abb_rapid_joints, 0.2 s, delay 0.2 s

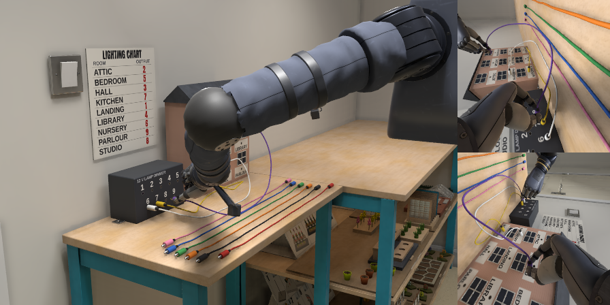R joints 104 48 -124 111 11 -21 24, 617 -136 985, 81 -9 -58, 11 99 0, 1, tips 15 35 124, 16 57 126, 7 44 67, -10 42 59, -21 40 54. L joints 62 52 -99 100 -26 -20 37, 603 173 834, 81 11 -57, -18 98 -8, 1, tips 16 -36 124, 16 -59 126, 7 -44 67, -10 -42 59, -21 -41 54. Torso joints 699. Base. Camera -183 1057 1199, 57 -79 -21, -81 -58 -1
T_ROB_R: MoveAbsJ [103.6,47.6,-124.2,110.9,10.7,-21.4,23.6], vmax, fine, tool0;
T_ROB_R: g_MoveTo 0.7;
T_ROB_R: Set_thumb [15.3,34.9,124.2];
T_ROB_R: Set_index [16.1,57.1,125.6];
T_ROB_R: Set_middle [6.6,44.1,66.9];
T_ROB_R: Set_ring [-9.8,41.6,58.9];
T_ROB_R: Set_little [-21.1,40.2,53.8];
T_ROB_L: MoveAbsJ [62.0,51.9,-98.8,100.0,-26.0,-19.8,37.2], vmax, fine, tool0;
T_ROB_L: g_MoveTo 0.5;
T_ROB_L: Set_thumb [15.7,-35.9,124.3];
T_ROB_L: Set_index [16.3,-58.6,125.6];
T_ROB_L: Set_middle [6.7,-44.4,66.5];
T_ROB_L: Set_ring [-10.1,-42.1,58.8];
T_ROB_L: Set_little [-21.2,-40.9,53.8];
Set_torso [699.4];
Set_base [0.0,0.0,0.0];

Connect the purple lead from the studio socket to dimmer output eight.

T_ROB_R: MoveAbsJ [105.4,45.8,-125.8,106.1,11.7,-12.4,21.7], vmax, fine, tool0;
T_ROB_R: g_MoveTo 0.0;
T_ROB_R: Set_thumb [16.0,42.0,122.5];
T_ROB_R: Set_index [17.0,50.5,123.5];
T_ROB_R: Set_middle [6.6,44.1,67.0];
T_ROB_R: Set_ring [-9.8,41.7,58.8];
T_ROB_R: Set_little [-20.8,40.2,53.9];
T_ROB_L: MoveAbsJ [59.0,49.7,-94.4,94.0,-31.0,-10.9,38.7], vmax, fine, tool0;
T_ROB_L: g_MoveTo 0.1;
T_ROB_L: Set_thumb [16.3,-41.1,122.9];
T_ROB_L: Set_index [17.0,-53.5,124.2];
T_ROB_L: Set_middle [6.7,-44.4,66.7];
T_ROB_L: Set_ring [-10.2,-42.2,58.6];
T_ROB_L: Set_little [-20.9,-40.9,54.1];
Set_base [-0.1,0.0,0.0];
